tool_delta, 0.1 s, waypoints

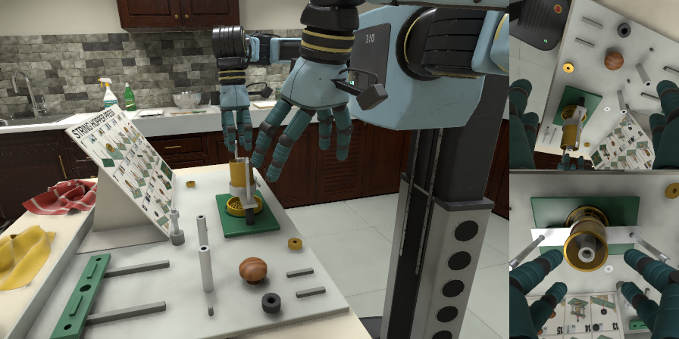R -49 176 679, 2 100 -7, 22 -7 -97, 56, tips 19 -37 132, 19 35 131, -19 36 131, -19 -36 131. L 63 126 404, -15 97 22, -83 0 -56, 112, tips 18 66 131, 19 -66 131, -19 -66 131, -19 66 131. Base. Camera 377, -1 34 94, 100 4 0

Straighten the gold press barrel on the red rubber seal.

R504494506498501500503t500499500i500502500m500502500r500498500 L499500500500500500500t500500500i500501500m500501500r500499500 B501500500
